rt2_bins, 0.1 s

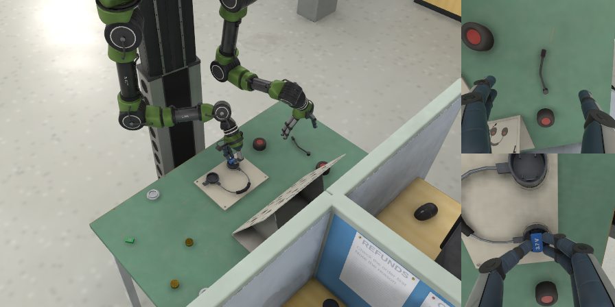R 292 63 901, -3 -1 -100, -98 -18 3, 14, tips 0 -17 146, 12 14 147, -12 14 147. L 353 363 963, 0 0 -100, 17 99 0, 126, tips 0 75 145, 12 -74 147, -12 -74 147. Base. Camera 1346 -614 2307, -57 36 -74, 53 85 0

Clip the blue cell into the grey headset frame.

0 128 128 127 128 128 128 254 128 128 128 128 128 128 128 128 128 128 128 128 128 128 128 0 128 128 128 128 128 128 128 128 128 128 128 128
